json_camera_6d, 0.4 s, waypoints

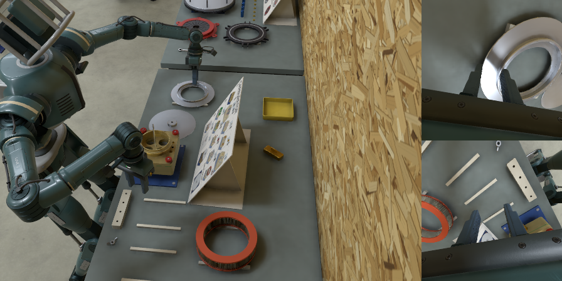R -222 139 1316, 1 73 69, -86 -34 38, 42. L -72 -282 2016, -2 90 44, -10 44 -89, 32. Base. Camera 2019, -1 -73 -68
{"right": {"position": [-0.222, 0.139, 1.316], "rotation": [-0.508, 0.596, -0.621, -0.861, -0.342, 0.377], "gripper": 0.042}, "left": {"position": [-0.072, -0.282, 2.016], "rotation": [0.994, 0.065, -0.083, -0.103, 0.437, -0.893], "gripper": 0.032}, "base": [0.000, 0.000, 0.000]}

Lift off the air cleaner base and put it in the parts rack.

{"right": {"position": [-0.222, 0.138, 1.316], "rotation": [-0.508, 0.596, -0.621, -0.861, -0.342, 0.377], "gripper": 0.042}, "left": {"position": [-0.072, -0.281, 2.016], "rotation": [0.994, 0.065, -0.083, -0.104, 0.438, -0.893], "gripper": 0.043}, "base": [0.000, 0.000, 0.000]}
